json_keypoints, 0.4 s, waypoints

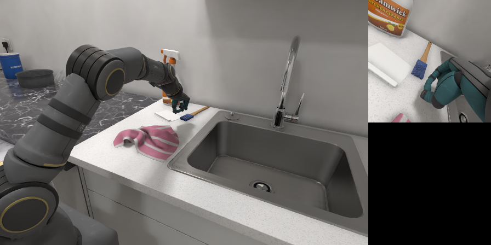R 649 -10 962, 7 16 -98, 92 -39 0, 0, tips 15 32 90, 17 40 90, 5 38 52. Camera -71 -386 1313, 81 40 -43, 45 -89 2
{"arm": {"points": [640.7, -29.2, 1080.5, 639.7, -6.1, 962.4, 658.1, -14.0, 962.4], "thumb": [15.1, 32.2, 89.7], "index": [16.6, 39.9, 90.4], "middle": [5.3, 37.7, 52.3]}}

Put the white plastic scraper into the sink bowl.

{"arm": {"points": [647.2, 2.1, 1075.5, 640.3, 27.9, 957.4, 670.8, 14.5, 957.4], "thumb": [14.2, 17.4, 90.3], "index": [14.7, 58.6, 91.0], "middle": [5.3, 36.7, 58.5]}}
